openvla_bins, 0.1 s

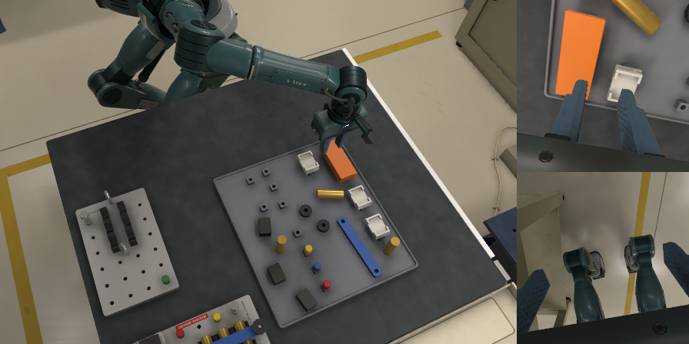R -634 -373 1122, -4 50 86, -63 -68 37, 110. L 170 -64 1112, -5 50 86, -91 33 -24, 30. Base. Camera 1034, 4 -50 -86

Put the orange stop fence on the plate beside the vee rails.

128 128 128 128 128 128 255 134 127 133 128 128 128 70 128 128 128
